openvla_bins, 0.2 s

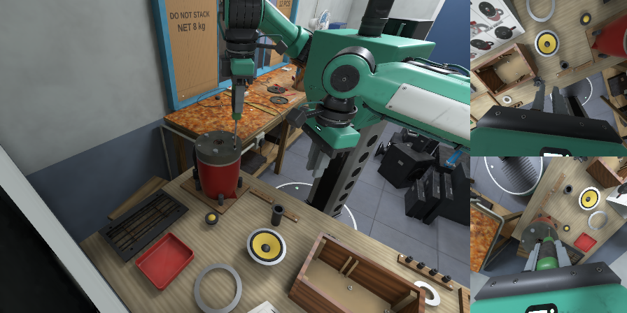R 8 -137 566, -4 79 61, 11 61 -79, 29. L 178 27 477, -4 79 61, -26 -60 76, 15. Base. Camera 602, 4 -79 -61

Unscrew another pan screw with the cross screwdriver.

127 127 129 131 65 78 0 128 128 128 128 128 128 36 128 128 128
